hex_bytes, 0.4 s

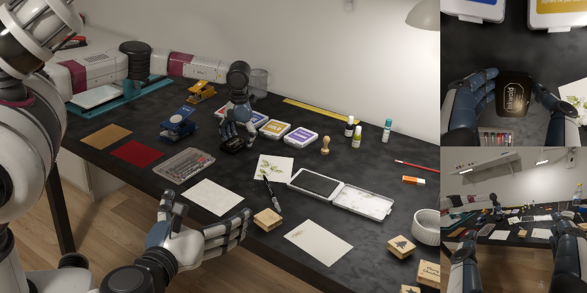R -27 522 638, 41 7 91, 90 10 -42, 126, tips 0 -75 145, 23 74 147, 0 74 147, -23 74 147. L 65 775 1317, 3 100 4, 76 0 -65, 59, tips 0 39 145, 23 -34 146, 0 -38 147, -23 -38 147. Camera 795, 0 52 85, 100 0 0

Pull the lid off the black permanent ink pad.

8008008008008008000008008008008008008008008008008008008007E87F37D8802AE5800A69800800800800800800800800800800800800
